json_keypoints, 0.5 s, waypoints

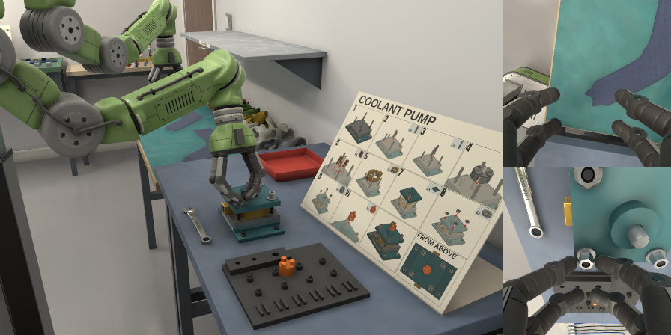R 455 -115 95, 9 -36 -93, 97 26 0, 17, tips 18 -17 147, 18 16 146, -18 10 144, -18 -11 144. L 296 561 171, 0 0 -100, 92 39 0, 55, tips 19 35 146, 18 -36 146, -18 -35 147, -18 35 146. Base. Camera 369 -899 481, 13 92 -38, 99 -14 -1
{"right": {"points": [444.3, -71.3, 206.8, 437.6, -119.3, 95.4, 473.3, -109.8, 95.3], "thumb": [18.2, -17.1, 146.8], "index": [18.4, 15.9, 145.8], "middle": [-18.4, 9.9, 143.6], "ring": [-18.4, -11.1, 143.9]}, "left": {"points": [296.0, 560.9, 291.3, 330.3, 575.2, 171.2, 261.4, 546.3, 171.3], "thumb": [18.7, 35.1, 146.2], "index": [18.4, -35.6, 146.4], "middle": [-18.4, -35.1, 146.6], "ring": [-18.4, 35.3, 146.1]}, "base": [0.0, 0.0, 0.000]}

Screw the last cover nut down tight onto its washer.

{"right": {"points": [421.3, -95.7, 206.3, 461.5, -122.3, 94.8, 468.4, -84.9, 94.8], "thumb": [18.2, -17.7, 146.8], "index": [18.4, 17.9, 146.5], "middle": [-18.4, 17.2, 147.0], "ring": [-18.4, -16.6, 146.6]}, "left": {"points": [296.0, 560.5, 291.6, 330.0, 574.7, 171.5, 261.1, 546.1, 171.8], "thumb": [18.7, 34.9, 146.2], "index": [18.4, -36.2, 146.3], "middle": [-18.4, -34.9, 146.6], "ring": [-18.4, 35.4, 146.2]}, "base": [0.3, -0.2, -0.001]}
